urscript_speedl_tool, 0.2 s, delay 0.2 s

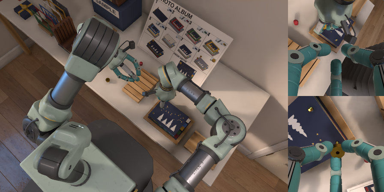R 110 926 409, 0 100 0, 25 0 97, 15, tips 0 -14 146, 15 9 146, -13 8 146. L -17 767 442, 66 67 -34, 26 -63 -73, 19, tips 0 18 147, 15 -9 147, -15 -9 147. Base. Camera 1802, 2 91 42, 100 -2 0

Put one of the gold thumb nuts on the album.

speedl(in_tool([-0.003, 0.000, 0.004, 0.00, 0.00, 0.00]), a=5) # right
rq_move(255) # right
set_thumb([0.000, 0.000, 0.000]) # right
set_index([0.000, 0.000, 0.000]) # right
set_middle([0.000, 0.000, 0.000]) # right
speedl(in_tool([0.000, 0.000, 0.000, 0.00, 0.00, 0.00]), a=5) # left
rq_move(220) # left
set_thumb([0.000, 0.000, 0.000]) # left
set_index([0.000, 0.000, 0.000]) # left
set_middle([0.000, 0.000, 0.000]) # left
set_base([0.000, 0.000, 0.00])
